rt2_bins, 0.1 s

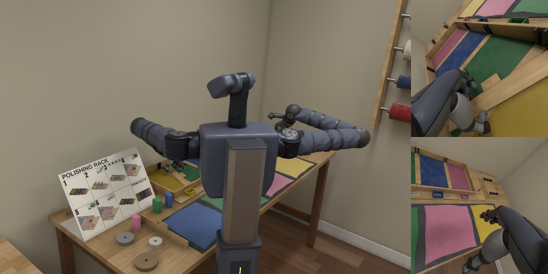R 420 -321 287, 0 0 -100, 100 0 0, 96, tips 15 -12 123, 21 106 124, 4 106 125, -13 107 122, -28 104 102. L 629 197 19, 0 0 -100, -40 92 0, 31, tips 16 -15 108, 16 -79 108, 6 -44 74, -10 -40 66, -21 -39 59. Base. Camera -1253 326 1009, 91 -14 -38, -14 -99 4

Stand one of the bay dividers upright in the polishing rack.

0 128 128 128 128 128 128 0 128 128 128 128 128 128 128 128 128 128 128 128 128 128 128 128 129 127 128 128 128 172 128 128 128 128 128 128 128 128 128 128 128 128 128 128 128 128 128 128
